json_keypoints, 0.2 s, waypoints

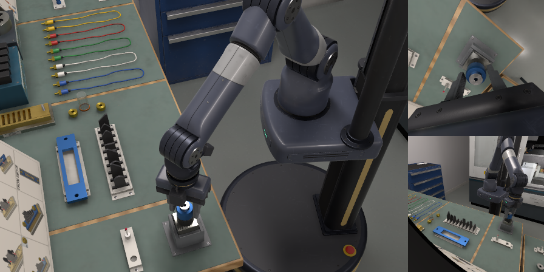R 418 376 114, 0 0 -100, -92 40 0, 47. Base. Camera 413 985 1054, -4 -66 -75, -100 7 0
{"arm": {"points": [417.4, 376.3, 233.5, 448.5, 362.7, 113.6, 387.0, 389.3, 113.4]}, "base": [0.0, 0.0, 0.000]}

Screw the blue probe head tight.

{"arm": {"points": [417.8, 376.1, 233.8, 451.5, 379.7, 113.9, 384.9, 372.0, 113.7]}}
